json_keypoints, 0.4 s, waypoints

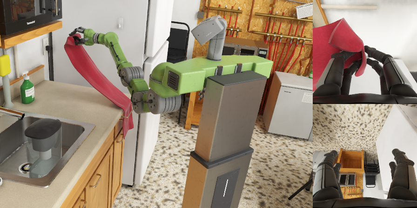R 436 -468 947, 46 -32 -83, 57 82 0, 126, tips 18 -74 147, 18 74 147, -18 74 147, -18 -74 147. L 886 282 1281, 84 54 -6, 5 3 100, 2, tips 18 2 146, 18 -16 148, -18 -4 147, -18 9 147. Camera -849 930 1709, 73 -55 -41, -56 -82 10
{"right": {"points": [381.0, -430.2, 1046.6, 394.4, -528.2, 946.8, 478.0, -408.4, 947.3], "thumb": [18.4, -73.9, 146.7], "index": [18.4, 73.7, 146.7], "middle": [-18.4, 73.7, 146.7], "ring": [-18.4, -73.7, 146.7]}, "left": {"points": [784.8, 217.2, 1287.6, 886.2, 282.2, 1291.7, 885.2, 281.4, 1269.9], "thumb": [18.3, 2.2, 146.4], "index": [18.4, -15.6, 147.7], "middle": [-18.4, -3.7, 147.1], "ring": [-18.4, 9.0, 146.5]}}

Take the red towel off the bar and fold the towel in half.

{"right": {"points": [381.1, -430.4, 1046.5, 394.3, -528.4, 946.7, 478.0, -408.6, 947.2], "middle": [-18.4, 73.6, 146.7], "ring": [-18.4, -73.6, 146.7]}, "left": {"points": [815.8, 254.5, 1295.1, 918.9, 316.7, 1296.3, 917.7, 315.9, 1276.4], "thumb": [18.5, -22.5, 130.2], "index": [18.4, 24.3, 123.9], "middle": [-18.4, 31.9, 122.3], "ring": [-18.4, -25.7, 123.6]}}
